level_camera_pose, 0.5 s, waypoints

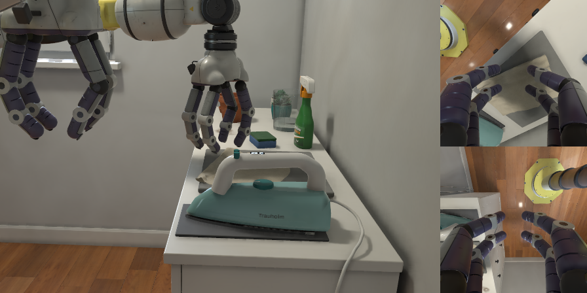R -271 182 729, 0 100 0, -100 0 2, 40, tips 30 -33 234, 29 33 235, -29 33 235, -29 -33 234. L 5 317 1117, 1 100 -2, 68 1 73, 65, tips 29 45 235, 29 -45 235, -29 -45 235, -29 45 234. Camera 1201, 1 29 96, 100 -2 0
R432545432500600500400500502040t500500500i500500500m500500500r500500500 L501579529501600498568501573065t500500500i500500500m500500500r500500500

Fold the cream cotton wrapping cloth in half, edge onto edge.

Rm500501500 L504579538501600498597500523066i500499500m500499500r500501500
